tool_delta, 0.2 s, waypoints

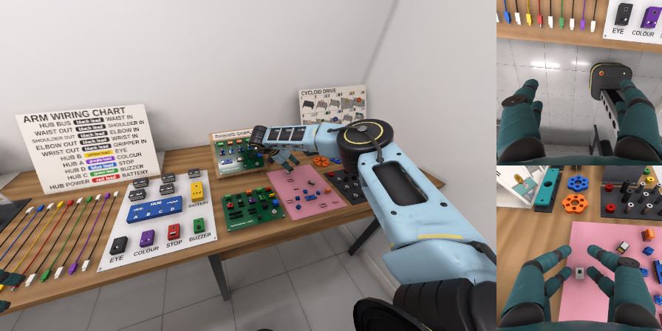R 187 441 556, 66 70 27, 37 1 -93, 21, tips 19 -18 131, 19 19 131, -19 19 131, -19 -19 131. L -434 311 50, 0 100 0, 94 0 35, 112, tips 19 66 131, 19 -66 131, -19 -66 131, -19 66 131. Base. Camera 1302, 0 63 77, 100 0 0

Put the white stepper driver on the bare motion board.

R494500506t500500500i500500500m500500500r500500500 L500500500 B500500500
